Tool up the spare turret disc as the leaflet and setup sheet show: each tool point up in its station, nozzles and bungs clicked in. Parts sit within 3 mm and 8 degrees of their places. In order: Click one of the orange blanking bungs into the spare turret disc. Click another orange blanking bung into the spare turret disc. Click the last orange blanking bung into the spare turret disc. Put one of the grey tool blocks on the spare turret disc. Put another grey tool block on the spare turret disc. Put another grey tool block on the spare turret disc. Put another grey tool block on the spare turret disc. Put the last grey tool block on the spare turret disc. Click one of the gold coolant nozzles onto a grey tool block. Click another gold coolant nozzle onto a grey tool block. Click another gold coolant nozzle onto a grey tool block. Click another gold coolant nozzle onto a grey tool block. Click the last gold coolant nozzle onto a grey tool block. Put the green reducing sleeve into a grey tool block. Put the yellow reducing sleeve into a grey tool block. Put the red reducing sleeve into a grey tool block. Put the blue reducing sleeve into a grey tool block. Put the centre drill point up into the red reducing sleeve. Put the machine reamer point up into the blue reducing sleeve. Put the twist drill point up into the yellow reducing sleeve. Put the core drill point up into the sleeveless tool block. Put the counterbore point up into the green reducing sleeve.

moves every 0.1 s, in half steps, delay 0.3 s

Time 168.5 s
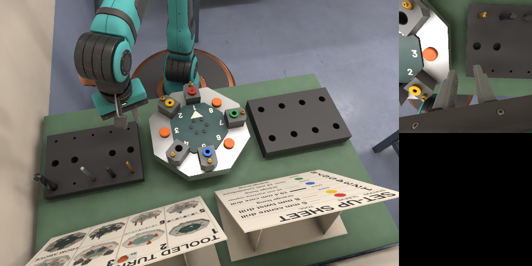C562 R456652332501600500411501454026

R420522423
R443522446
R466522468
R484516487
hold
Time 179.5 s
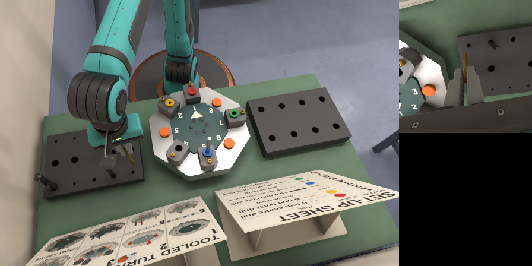C562 R462653322500600500405500470007

R571448617
R568456612
R562468602
R553480588
R537494565
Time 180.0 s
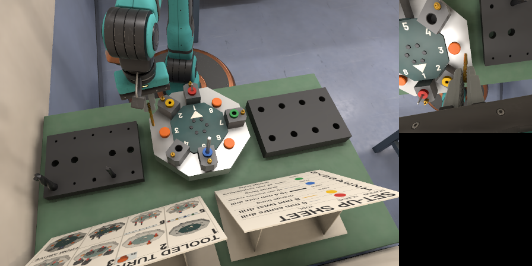C562 R477641348499600499405499470007

R521504539
R509506518
hold
hold
hold
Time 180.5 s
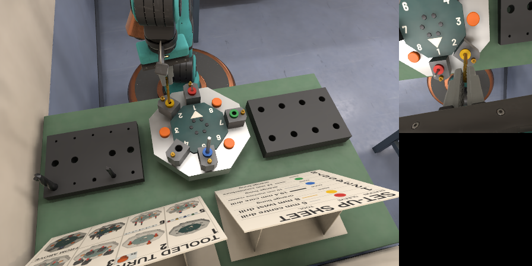C562 R485639361500600500405500470007

hold
R498500504
R497502505
R497504503
R498504501
R498506501
R500506503
